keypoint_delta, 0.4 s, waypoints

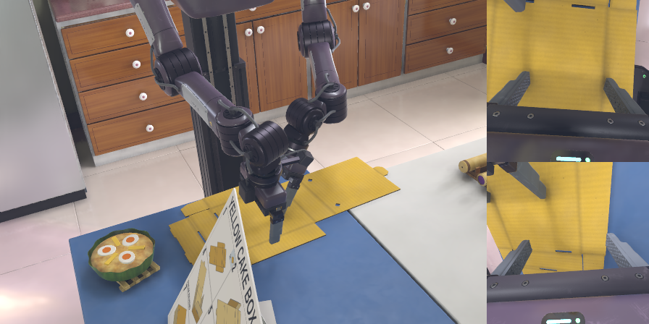R -31 707 924, -10 97 24, 41 26 -87, 110. L -13 755 1057, -46 86 -22, -43 0 90, 109. Base. Camera 1534, -5 53 85, 100 9 0

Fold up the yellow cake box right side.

R499501502499499500499499501 L497503506500501504503501495
